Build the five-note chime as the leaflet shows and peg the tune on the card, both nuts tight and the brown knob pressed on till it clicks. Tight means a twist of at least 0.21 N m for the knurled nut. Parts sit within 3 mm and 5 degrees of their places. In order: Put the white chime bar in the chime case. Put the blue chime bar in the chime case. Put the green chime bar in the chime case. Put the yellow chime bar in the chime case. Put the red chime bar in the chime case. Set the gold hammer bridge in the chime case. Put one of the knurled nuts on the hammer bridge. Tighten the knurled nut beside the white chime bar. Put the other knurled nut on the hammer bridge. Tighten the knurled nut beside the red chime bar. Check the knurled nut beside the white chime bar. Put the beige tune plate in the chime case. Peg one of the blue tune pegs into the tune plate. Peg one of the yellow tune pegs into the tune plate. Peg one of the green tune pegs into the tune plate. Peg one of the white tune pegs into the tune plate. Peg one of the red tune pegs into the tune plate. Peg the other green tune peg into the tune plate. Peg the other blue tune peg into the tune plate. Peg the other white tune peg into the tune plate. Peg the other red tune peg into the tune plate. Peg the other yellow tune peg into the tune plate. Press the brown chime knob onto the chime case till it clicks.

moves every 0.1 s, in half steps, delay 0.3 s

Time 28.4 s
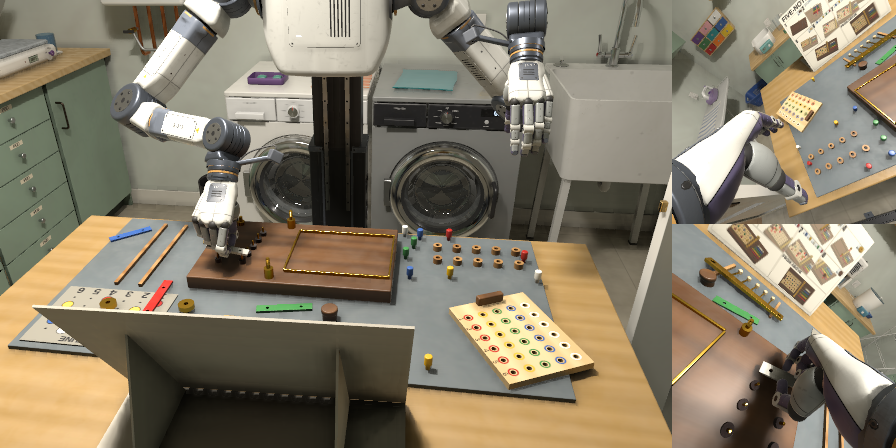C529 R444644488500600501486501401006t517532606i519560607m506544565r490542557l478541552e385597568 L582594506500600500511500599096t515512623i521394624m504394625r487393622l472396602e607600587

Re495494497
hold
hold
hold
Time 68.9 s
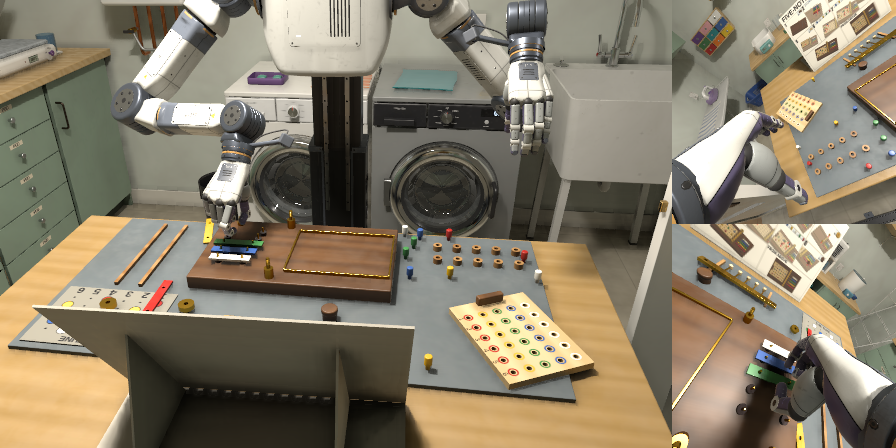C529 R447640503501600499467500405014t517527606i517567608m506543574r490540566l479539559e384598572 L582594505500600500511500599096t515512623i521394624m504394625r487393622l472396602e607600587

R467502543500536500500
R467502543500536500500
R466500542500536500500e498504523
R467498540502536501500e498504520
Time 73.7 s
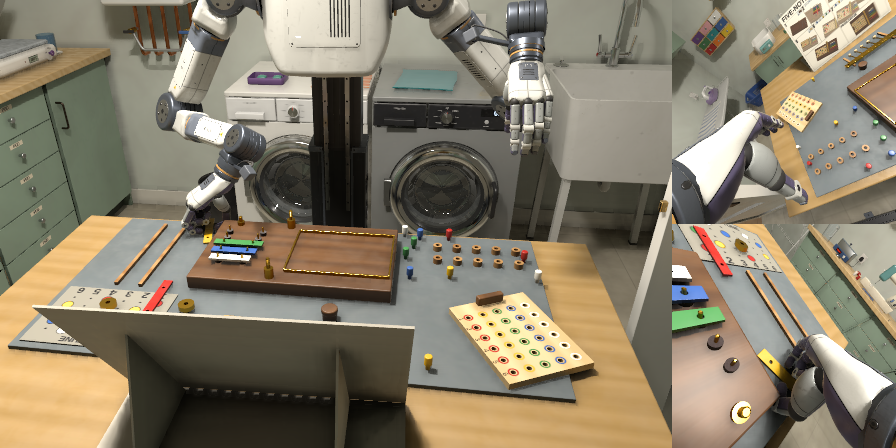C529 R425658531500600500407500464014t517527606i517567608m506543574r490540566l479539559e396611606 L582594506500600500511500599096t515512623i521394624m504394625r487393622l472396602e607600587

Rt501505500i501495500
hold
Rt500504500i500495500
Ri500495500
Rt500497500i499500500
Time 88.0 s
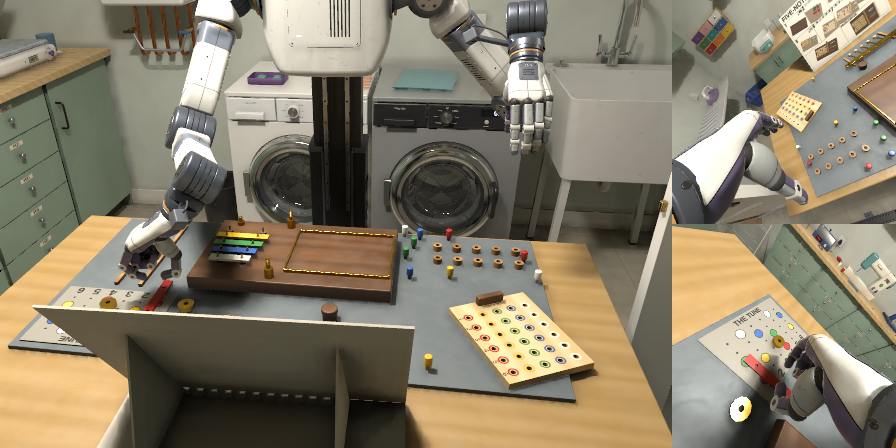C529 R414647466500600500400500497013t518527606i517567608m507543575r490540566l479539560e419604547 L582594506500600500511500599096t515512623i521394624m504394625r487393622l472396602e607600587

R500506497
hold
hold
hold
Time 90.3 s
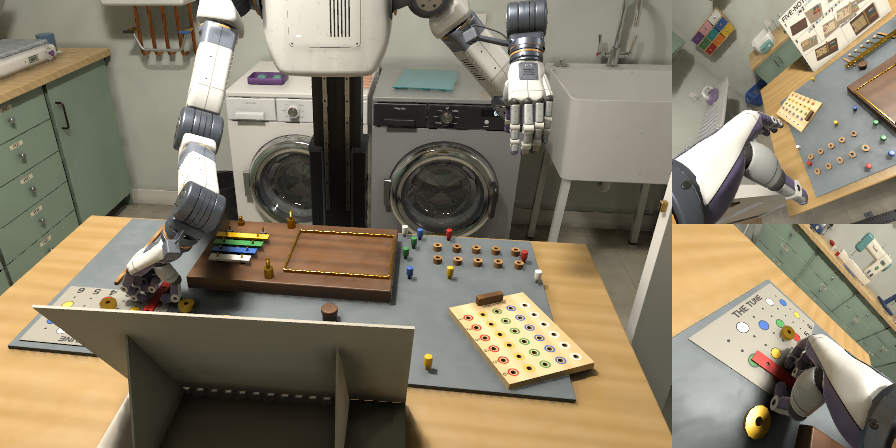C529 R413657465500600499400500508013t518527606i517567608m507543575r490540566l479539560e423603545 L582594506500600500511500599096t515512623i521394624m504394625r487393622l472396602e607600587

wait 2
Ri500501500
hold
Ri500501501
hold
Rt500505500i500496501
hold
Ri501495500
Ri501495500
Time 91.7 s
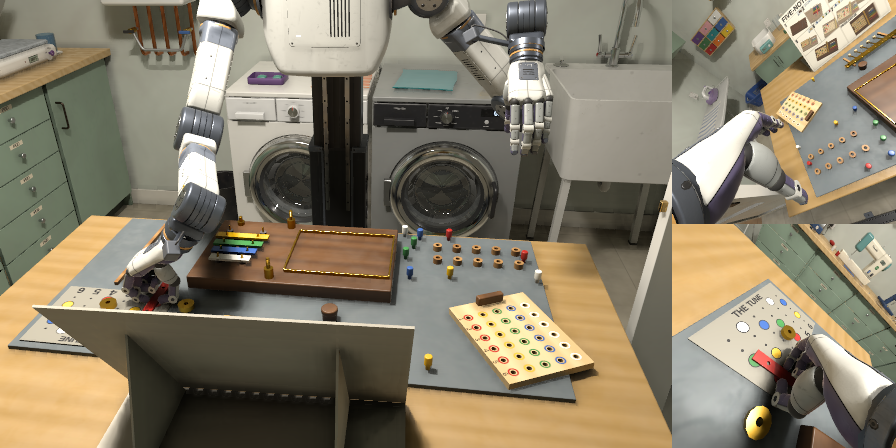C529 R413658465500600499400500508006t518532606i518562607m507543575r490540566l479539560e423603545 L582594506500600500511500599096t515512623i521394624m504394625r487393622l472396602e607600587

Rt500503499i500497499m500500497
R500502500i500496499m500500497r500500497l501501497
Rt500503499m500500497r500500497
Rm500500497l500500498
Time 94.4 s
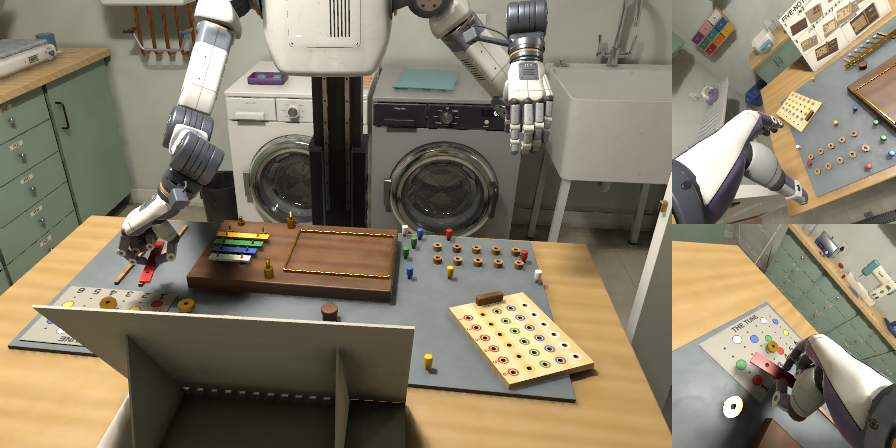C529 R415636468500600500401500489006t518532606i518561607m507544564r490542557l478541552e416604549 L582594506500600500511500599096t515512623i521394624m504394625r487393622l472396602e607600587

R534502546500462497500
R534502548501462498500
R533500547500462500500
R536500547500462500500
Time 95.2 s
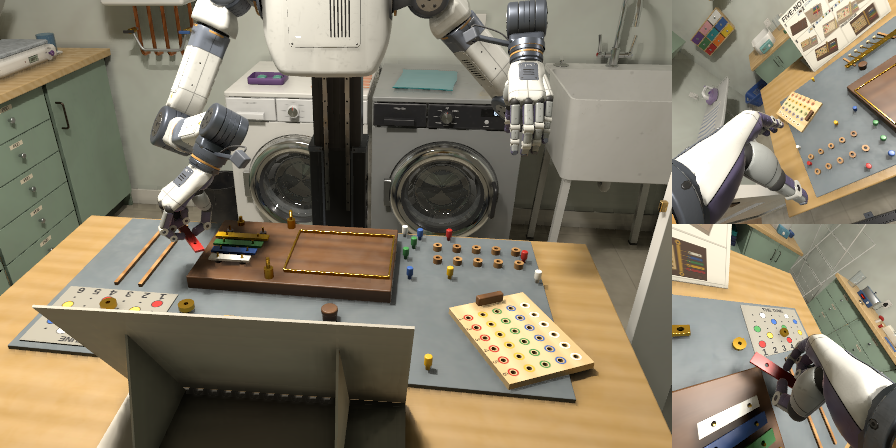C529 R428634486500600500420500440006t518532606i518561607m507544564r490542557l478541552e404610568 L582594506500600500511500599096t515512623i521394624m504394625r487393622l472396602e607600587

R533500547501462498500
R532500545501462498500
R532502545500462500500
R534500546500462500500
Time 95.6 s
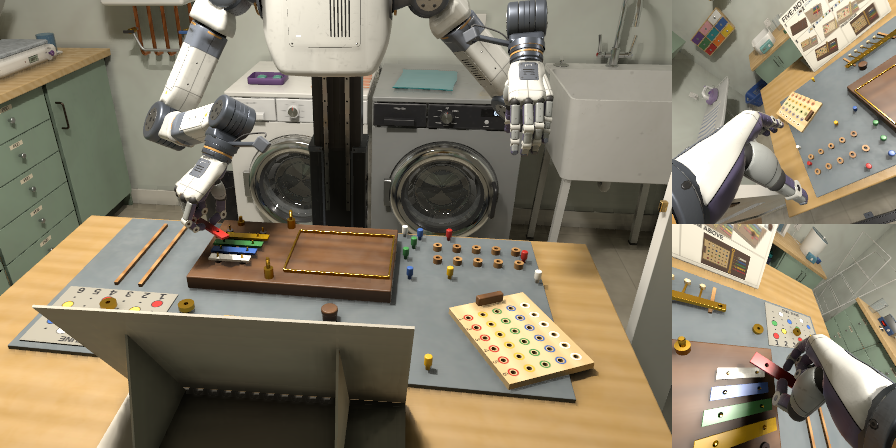C529 R435634495500600500439500421006t518532606i518561607m507544564r490542557l478541552e397609576 L582594506500600500511500599096t515512623i521394624m504394625r487393622l472396602e607600587

R536502547501464498500
R532508545501466498500
R529514542500470500500
R522520535500478500500
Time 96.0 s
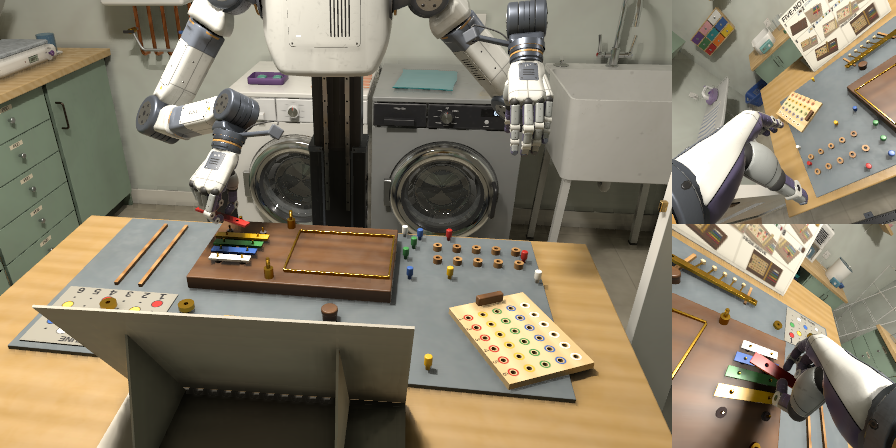C529 R442634504500600500462500408006t518532606i518561607m507544564r490542557l478541552e392607582 L582594506500600500511500599096t515512623i521394624m504394625r487393622l472396602e607600587

R517522524498486499500
R510520514501492498500e490496510
R508514510501496498500e492496504
R504506505500498500500
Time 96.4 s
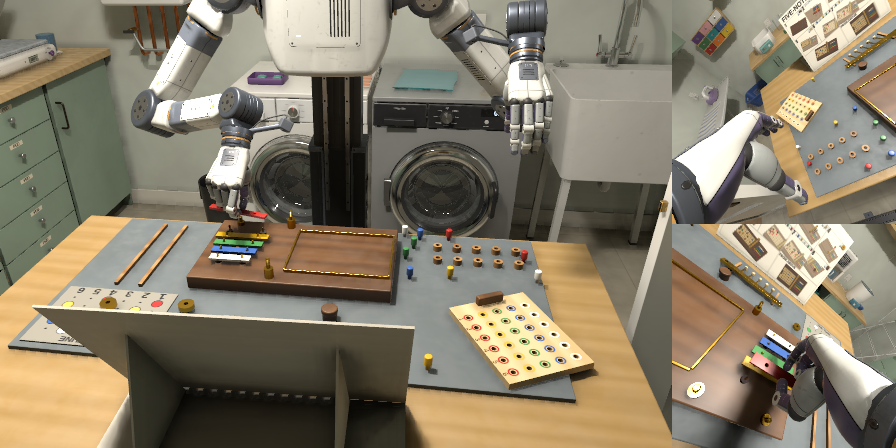C529 R448637513500600500481500402006t518532606i518561607m507544564r490542557l478541552e388606588 L582594506500600500511500599096t515512623i521394624m504394625r487393622l472396602e607600587

hold
R500502500
hold
hold
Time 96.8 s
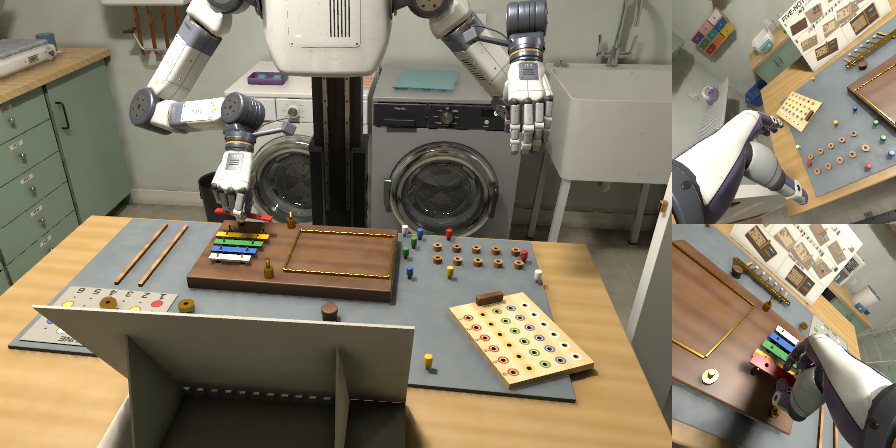C529 R449640515500600501485501401006t518532606i518561607m507544564r490542557l478541552e387605590 L582594506500600500511500599096t515512623i521394624m504394625r487393622l472396602e607600587

hold
R500502500500500497500
R500506500
R500510500501498496500
R502514501499498494500
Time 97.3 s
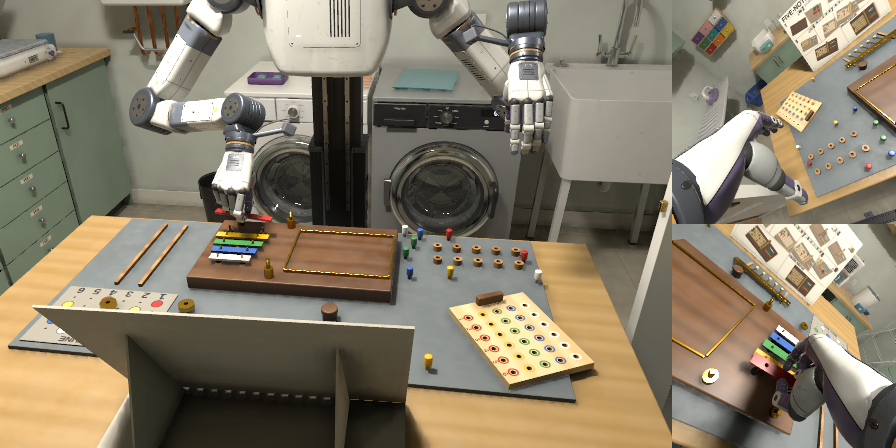C529 R449640515500600500486500401006t518532606i518561607m507544564r490542557l478541552e387605590 L582594506500600500511500599096t515512623i521394624m504394625r487393622l472396602e607600587

R502514501497498493500
R502514501497498493500
R502512501499498494500
R502510501501500496500
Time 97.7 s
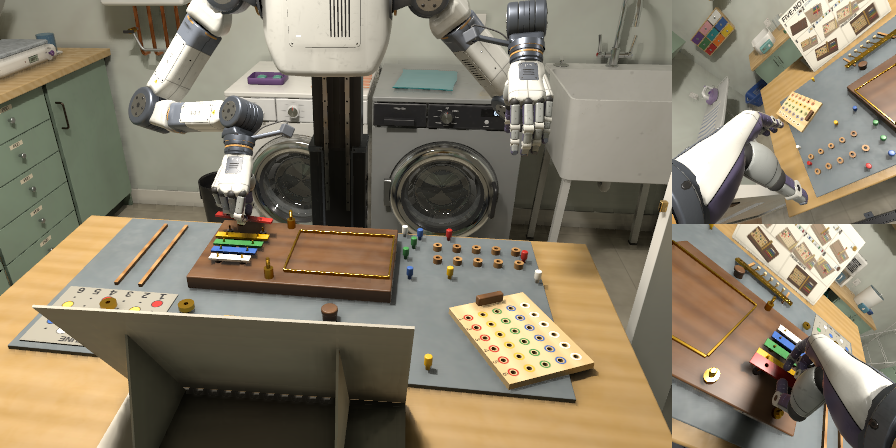C529 R449642515503600500487501401006t518532606i518561607m507544564r490542557l478541552e386604591 L582594506500600500511500599096t515512623i521394624m504394625r487393622l472396602e607600587

R500508500500500497500
R500504500500500497500
R500502500
hold
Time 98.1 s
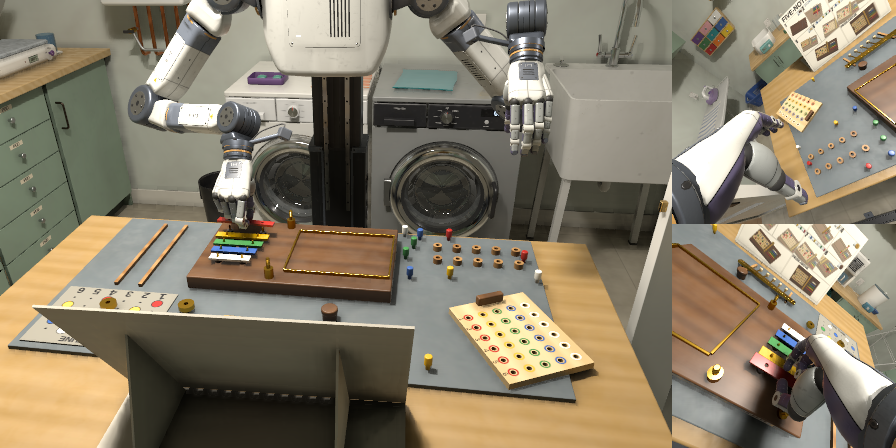C529 R450644515507600499487500401006t518532606i518561607m507544564r490542557l478541552e385604593 L582594506500600500511500599096t515512623i521394624m504394625r487393622l472396602e607600587

R500502500
hold
hold
hold
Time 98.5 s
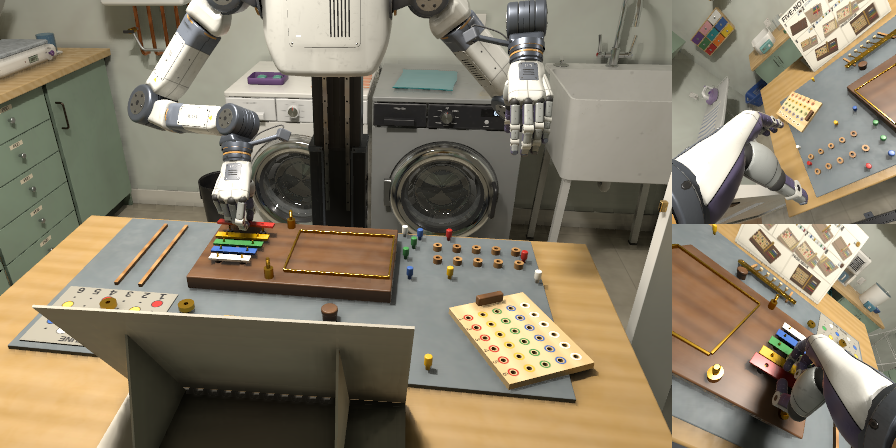C529 R450645515508600499487500401006t518532606i518561607m507544564r490542557l478541552e385604594 L582594506500600500511500599096t515512623i521394624m504394625r487393622l472396602e607600587

hold
R501500498
R501502498500498500500
R500506500
R499508502
R500510500
R501510498
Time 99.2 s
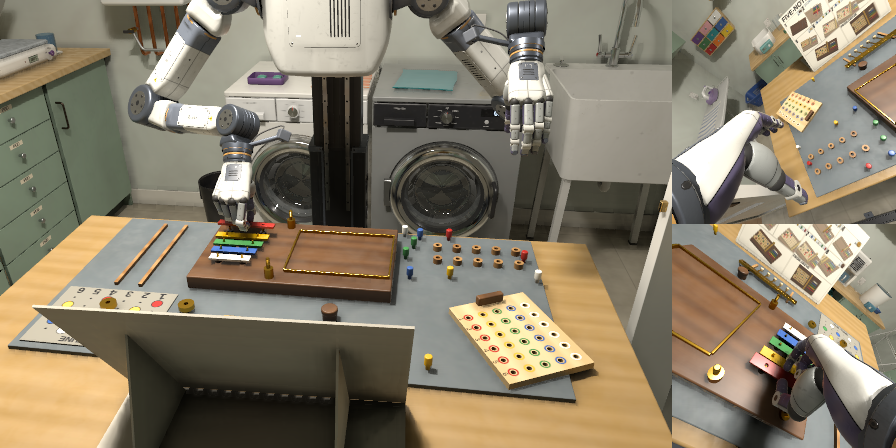C529 R450645515508600499488500401006t518532606i518561607m507544564r490542557l478541552e385604594 L582594506500600500511500599096t515512623i521394624m504394625r487393622l472396602e607600587

R501508498
R500506500
R500504500
R500504500
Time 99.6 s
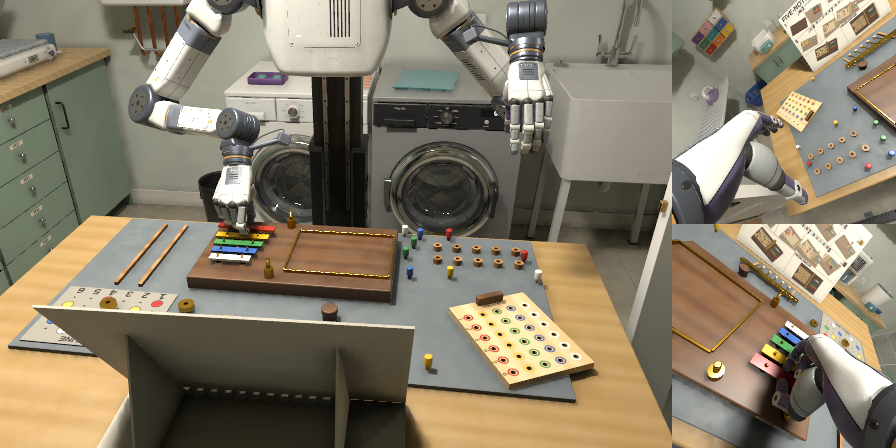C529 R450647515508600499488500401006t518532606i518561607m507544564r490542557l478541552e385604594 L582594506500600500511500599096t515512623i521394624m504394625r487393622l472396602e607600587

hold
hold
Ri500498499 L492504494t500492501i500507501m500508500r500508500l500506503
Rt500501500i500499500 L484508489500502500500t500489501i500512501m500512500r500512500l500509505
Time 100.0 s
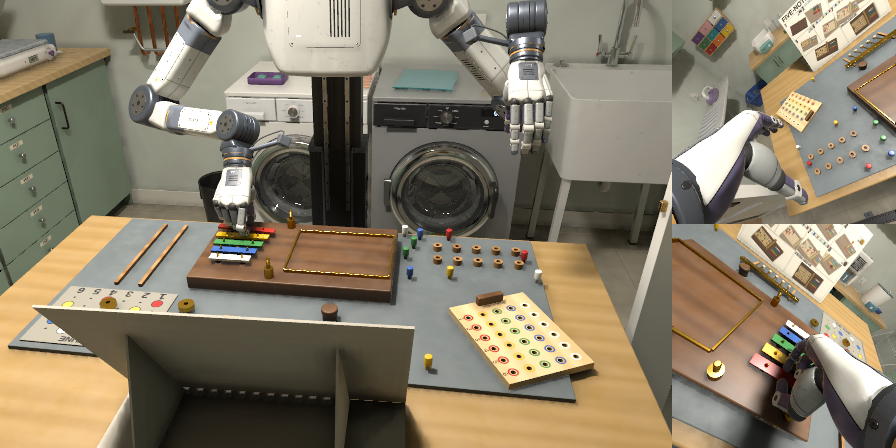C529 R450648515508600499488500401006t518532606i518561607m507544564r490542557l478541552e385604594 L582594506500600500511500599096t515512623i521394624m504394625r487393622l472396602e607600587

Rt500498500i500502500 L474510482t500487501i500514501m500512500r500512500
R500498500t500496501i500504500 L464514478500502500500t500488500i500511500m500512500r500512500l501506503
R500494500t500495500i499505500 L452516471500504500500t500488500i500511500m500512500r500512500l501509503
R498488499 L444520468500504500500t500488500i500511500m500512500r500512500l501510502
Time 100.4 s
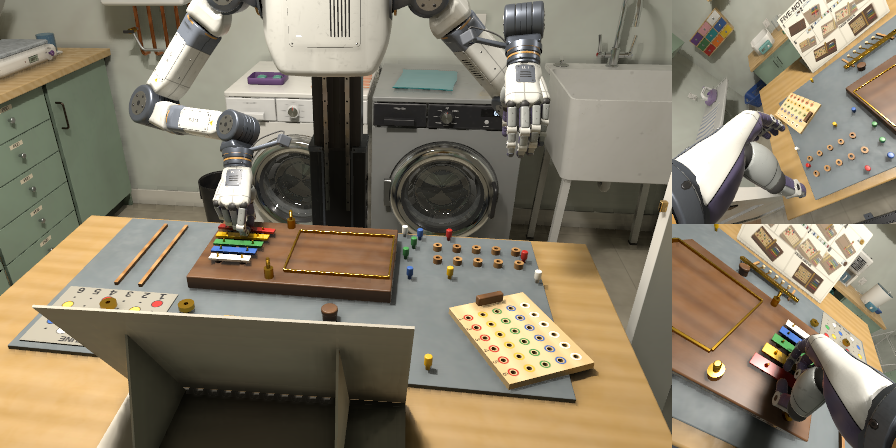C529 R450648515508600499488500401006t518532607i518561607m507544564r490542557l478541552e385604594 L580595504500600500512500599084t515503624i521404626m504403625r488403622l472402606e607600586

R498480499500500503500m500500502r500499502l500500501 L441522466500506500500t500488500i500511500m500512500r500512500l500511501
R500472497501500506500i500501501m500499505r500500503l500499504 L442522467t500489500i500512500m500512500r500512500l500512500
R494462491500496510500m500499507r500499503l500499503 L441522466499504502500t500491500i500505500m500505500r500505500l500511500
R484456481502492511500m500500506l501497503 L441522466499504502500t500498500i500505500m500505500r500505500l500505500
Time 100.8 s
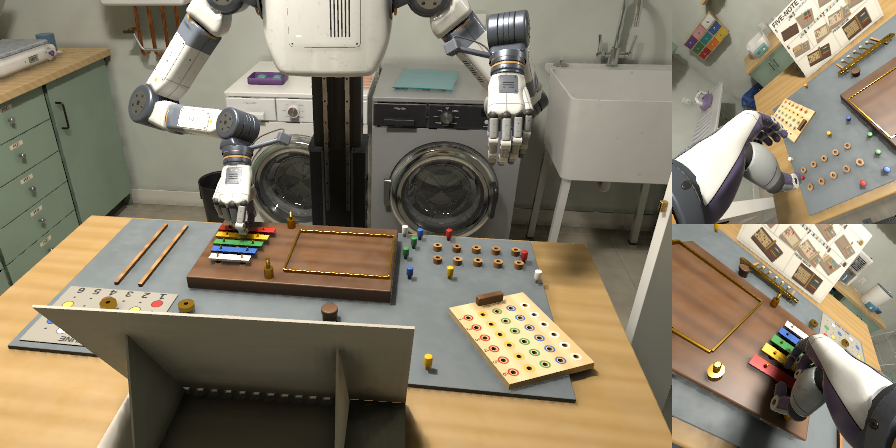C529 R450647515508600499488500401013t518527607i518565607m507544565r490542558l478541552e385604594 L570599499500600500514500599056t515489624i521418626m504418625r488417622l473414609e607600580

R463464462501488508500i500501500m500500504r500500502l501499503 L441522466500506500500t500498500l500503500
R446478448501484506500m500500503r500500502l501499503 L442522464500506500500t500498499i500504499
R436490438500482503500r500500502 L442522467t501489498i500507499m500503499
R436492438500482500500r500500502l500500502 L443522470497504500500t500497500i500502500m500501500
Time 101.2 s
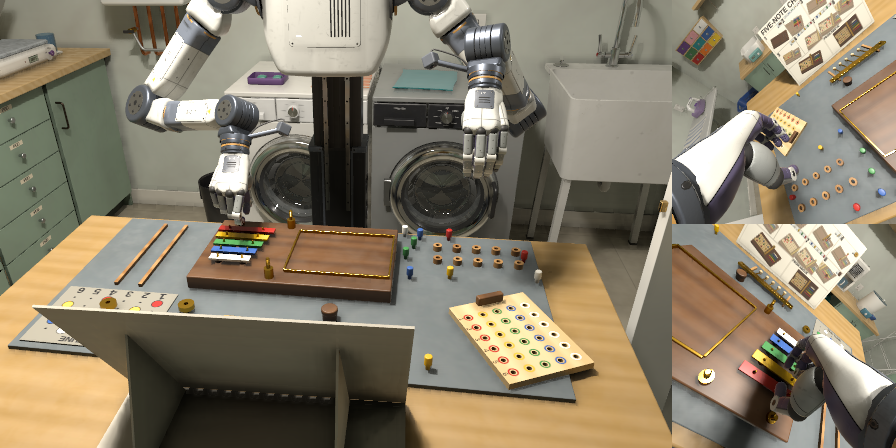C529 R448639513502600500492500400013t518527607i518566608m507544572r490541561l479539556e384603590 L558603492500600500518500598038t515480625i521427626m504427625r488426622l473425609e603602571

R437492439500482497500r500500502e459450479 L443522470497504500500t500501501i500498501
R439492440498480499500r500500502 L442522467500506500500t499505501m500499500
R436492438500480500500r500500502 L442520464
R434492437500482500500 L443520463500504500500
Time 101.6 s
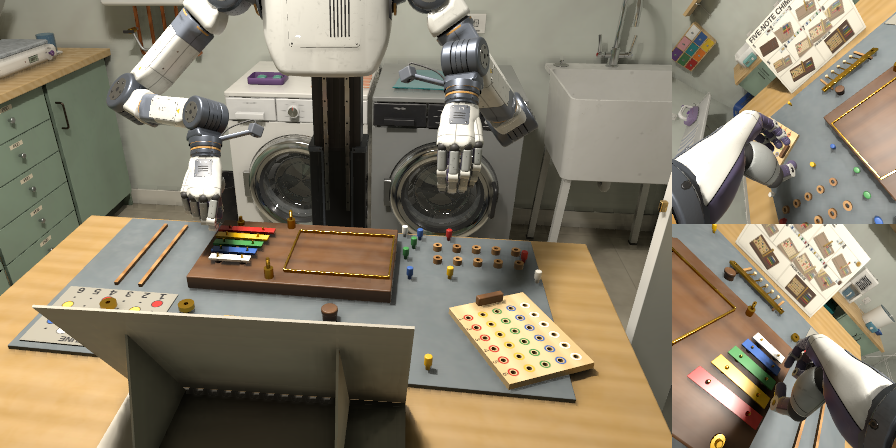C529 R435637501500600501504501400014t518527607i517567608m507543574r490541564l479539559e377595585 L546608485500600500521500598028t516474624i521432625m504429625r488428622l473426609e597605563

R434490437498482499500 L445520464499504502500
R437490439498482499500 L445520467499506502500
R436490438498482499500 L444520468
R436494438500482500500 L441520466500504500500
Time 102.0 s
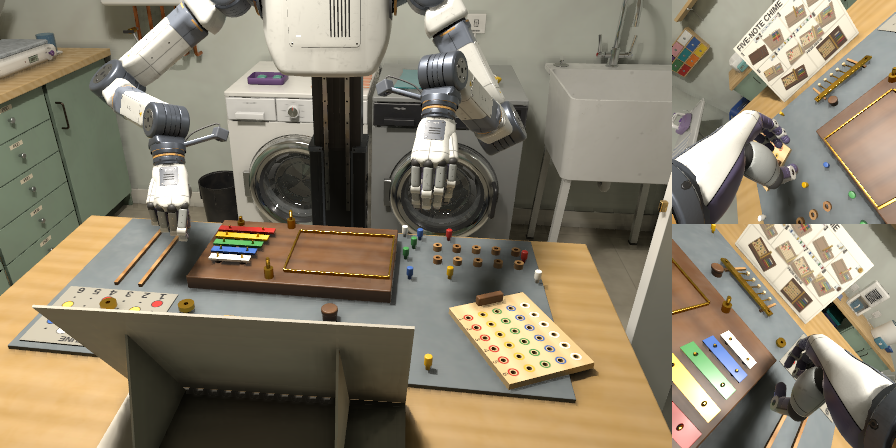C529 R423635488500600501517501402014t518527607i517567608m507543574r490541566l479539559e371587580 L535612478500600501524499597034t515478624i521429626m504429625r488428622l473426609e589607555

R434496437500480500500 L439522465500504500500
R436496441500480500500 L441522466500506500500
R441496449498484499500 L446520472
R448494456497486500500 L456516476497504500500
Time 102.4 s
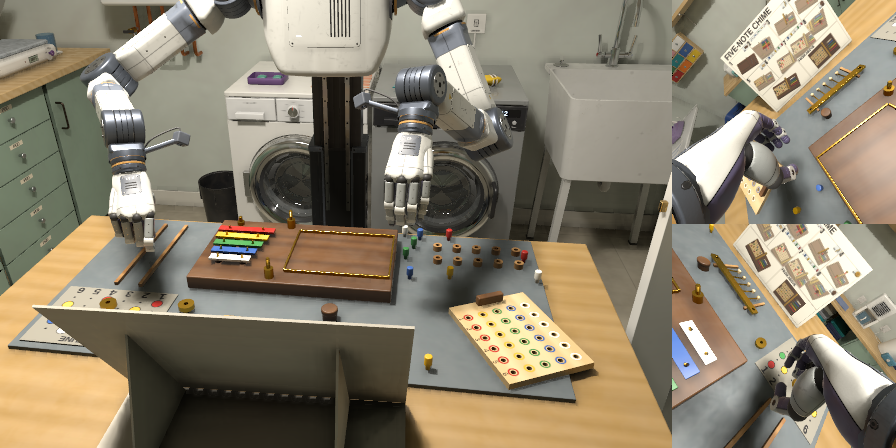C529 R411634477500600501528500404014t518527607i517567608m507543574r490541566l479539559e369581575 L525615472500600501527499596034t515478624i521429626m504429625r488428622l473426609e580608548

R459494464499488502500 L464512482
R469494471499490502500 L473510483
R480496479500494500500 L482508487500502500500
R486498485500496500500 L489506492
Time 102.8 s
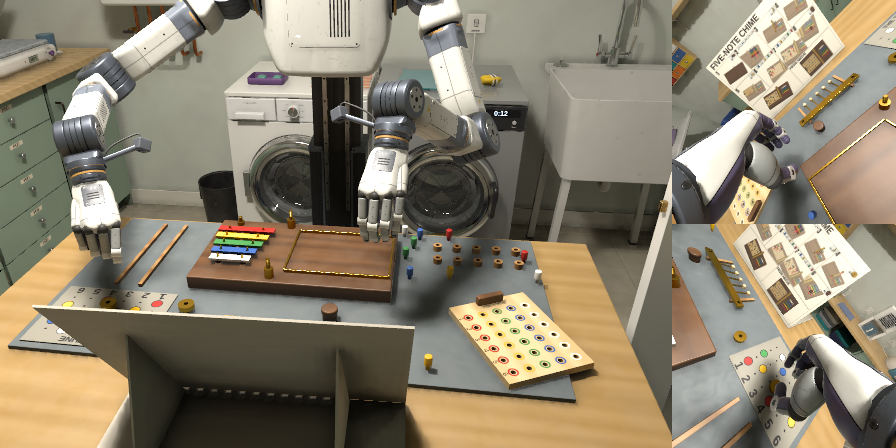C529 R399633467501600500540500408014t518527607i517567608m507543574r490541566l479539559e370579567 L514620466500600501530499595034t515478624i521429626m504429625r488428622l473426609e572609543

R491498491
L497500500
hold
R500500500
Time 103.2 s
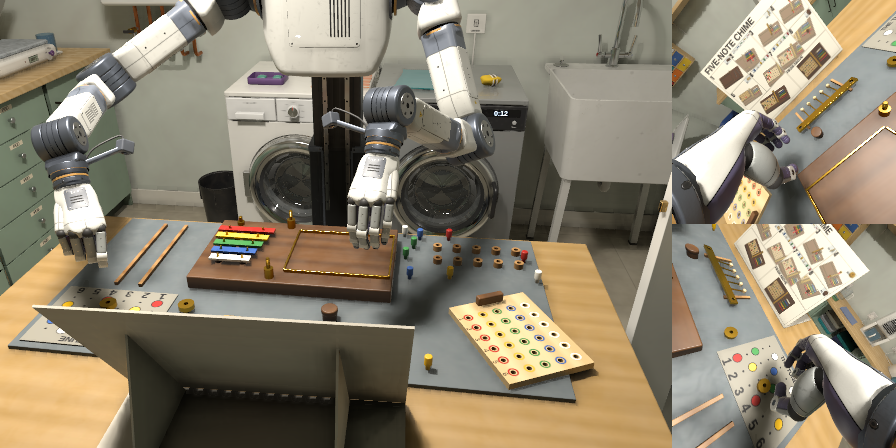C529 R394632462501600501545500411014t518527607i517567608m507543574r490541566l479539559e372579563 L510621463500600500531500595034t515478624i521429626m504429625r488428622l473426609e569608541

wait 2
Lm499506501l499509500
Lm500512495l500512499
Lm501512495l500511499
Lm501512495l502511498
Lm501511494l503510497
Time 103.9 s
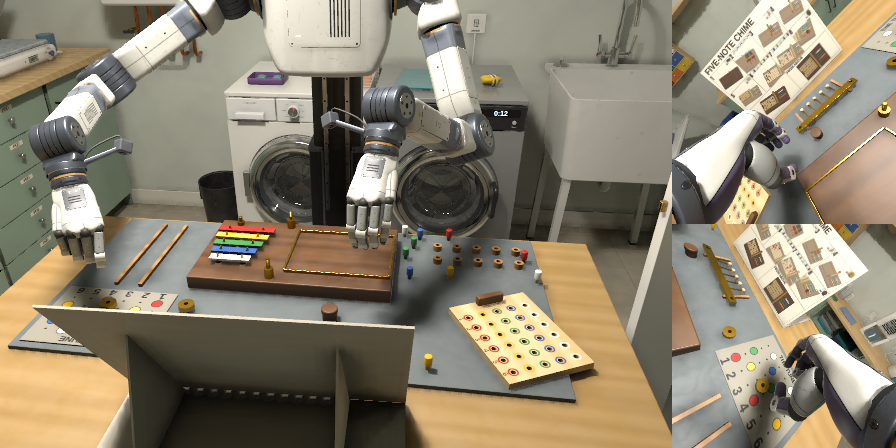C529 R394632461501600500545500411014t518527607i517567608m507543574r490541566l479539559e372579563 L509621464500600500531500595034t515478624i521429626m504429625r488428622l473426609e568608541

Lm500511493l503510497
Lm500510493l504509496
Lm500509492l504509495
Lm501509492l504509495
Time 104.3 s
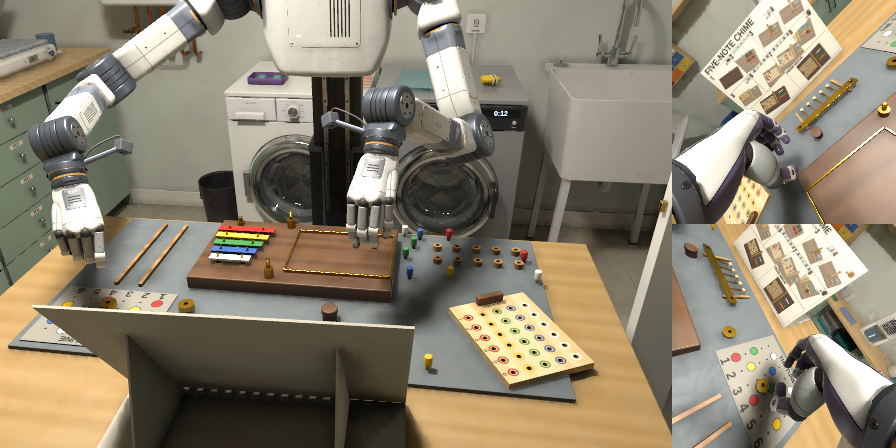C529 R394632461501600500545500411014t518527607i517567608m507543574r490541566l479539559e372579563 L509621464500600500531500595025t515478624i521429626m505446619r488428622l474444607e568608541

Lm500508492l503508494
Lm500508491l503508494
Lm500507491l503508494
Lm500506491l503507493
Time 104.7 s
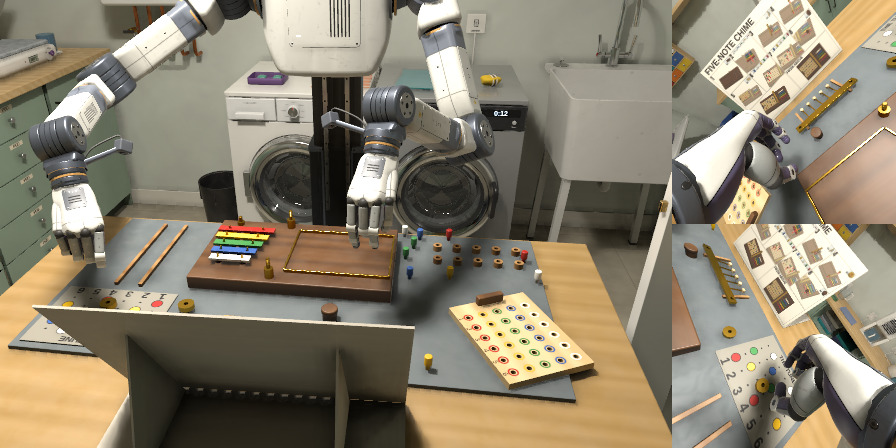C529 R394632461501600500545500411014t518527607i517567608m507543574r490541566l479539559e372579563 L509621464500600500531500595019t515478624i521429626m505459608r488428622l478455601e568608541

L495502497m500504493
L486508492502498501500m500502494l501502496
L476512486504496501500m500501495l500501497
L466518479506494502500m501500496l500501497
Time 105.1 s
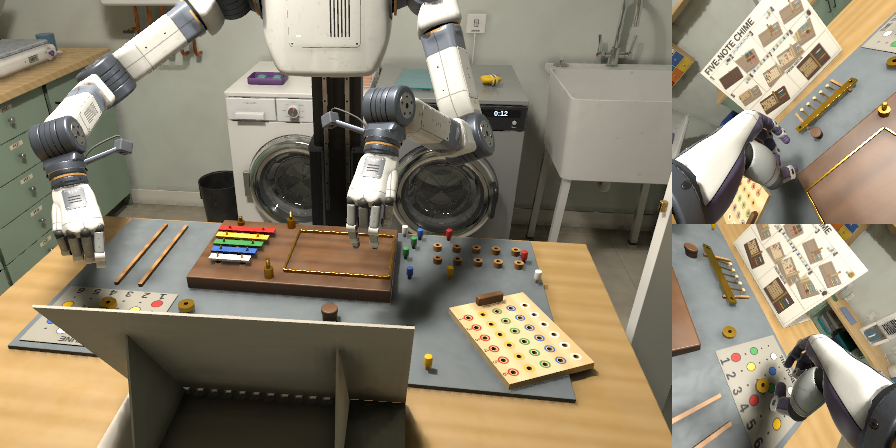C529 R394632461501600500545500411014t518527607i517567608m507543574r490541566l479539559e372579563 L509621464500600500531500595014t515478624i521429626m505468597r488428622l482466594e568608541

L455520471506494502500m501499496l500501497e461490473
L445526464508492503500m500499496l500501497e467476457
L440526460510490502500m500499496l500501497e472464446
L440530460510490502500m500499496l500500497e474458443
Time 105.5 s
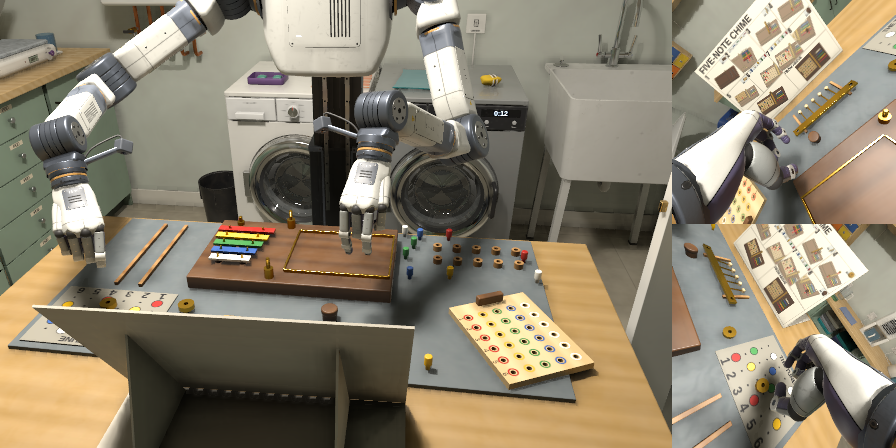C529 R394632461500600500545500411014t518527607i517567608m507543574r490541566l479539559e372579563 L505624461499600503529498596013t515478624i521429626m505470590r488428622l483468588e564608539

L440530460508490503500m500499496l501500497e464462450
L440532460508490503500m500499496l501500497
L439532462509490504500m500499496l500500496
L438534464510490502500m500499496
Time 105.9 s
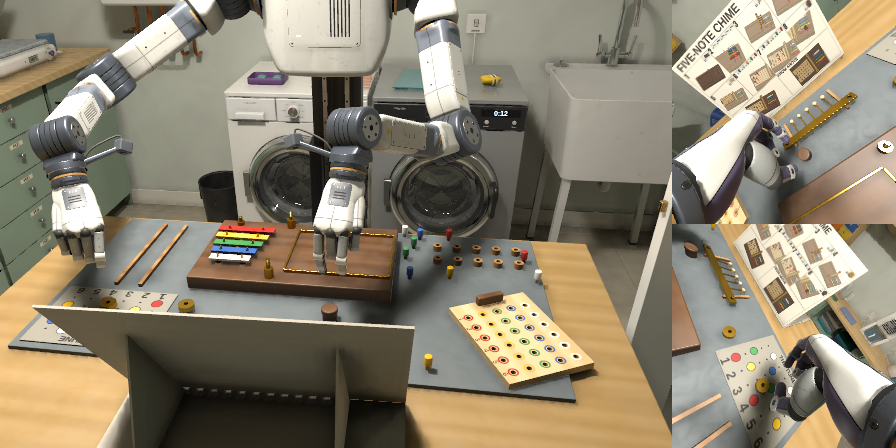C529 R394632461500600500545500411014t518527607i517567608m507543574r490541566l479539559e372579563 L493629454498600509523491597014t515478624i521429626m506469585r488428622l483469585e557602529

L444536468508492503500m500499497l500500497
L454540475504494501500l500500496
L471540485e471480485
L480536493l500500497e488484489
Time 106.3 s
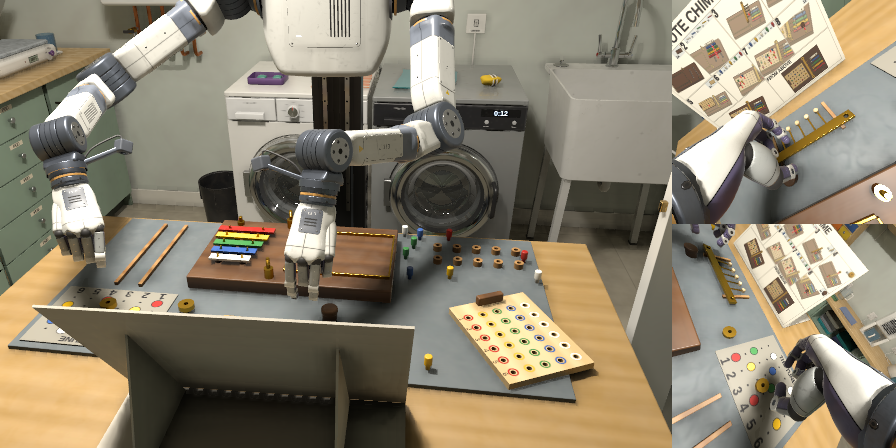C529 R394632461500600500545500411014t518527607i517567608m507543574r490541566l479539559e372579563 L481636446495599516517485597015t515478624i521429626m506467580r488428622l483469580e545596522

L491528496l500500497e497492493
L494520498l500500497e497494498
L497512498l500500497e501494496
L497506500l499499497e503494495
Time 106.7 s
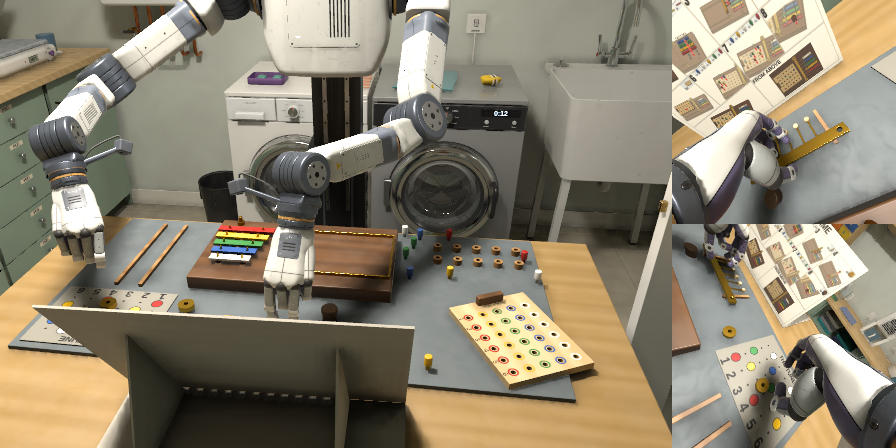C529 R394632461500600500545500411014t518527607i517567608m507543574r490541566l479539559e372579563 L474643443495598518514483597015t515478624i521429626m506466578r488428622l483469576e537591519

L500504500l499499497e506496495
Ll499499497
Ll500499497
hold
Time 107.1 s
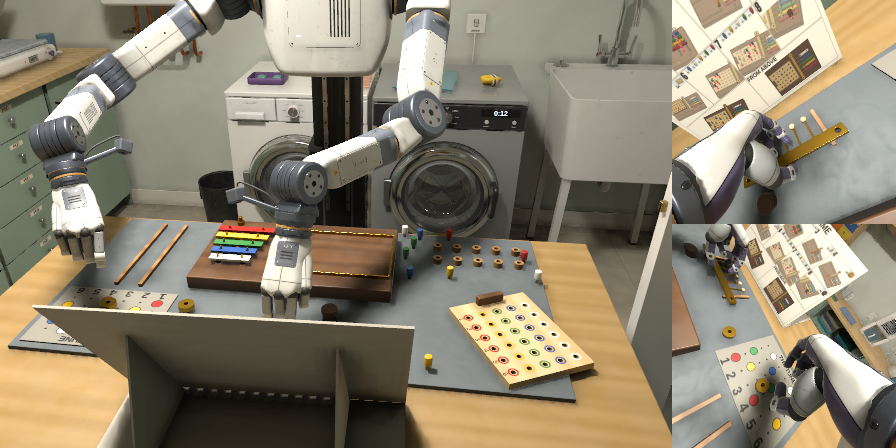C529 R394632461500600500545500411014t518527607i517567608m507543574r490541566l479539559e372579563 L473646442494598518514483598015t515478624i521429626m506466578r488428622l483469572e537590518

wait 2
L499502502
L499506502
L498510503499500502500
L498512503
